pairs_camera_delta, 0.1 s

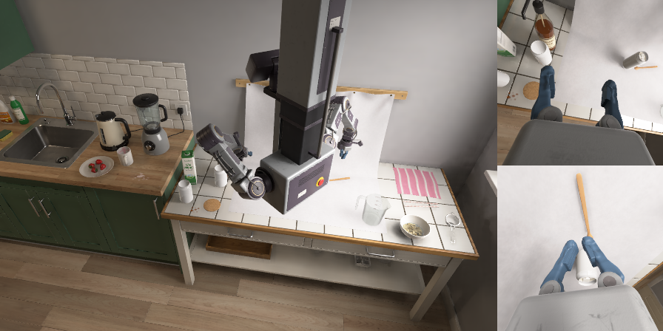R 566 -58 2013, -4 78 63, 22 62 -75, 7. L -33 -63 1708, 10 4 99, 99 8 -10, 72. Base. Camera 2236, 0 -76 -64

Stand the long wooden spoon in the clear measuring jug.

R: position x=+25 y=+55 z=+35 rotation rx=+1.0 ry=+3.7 rz=+0.2 grip=+1 | L: position x=+0 y=+0 z=+0 | base forward=+0 left=+0 turn_left=+0.0
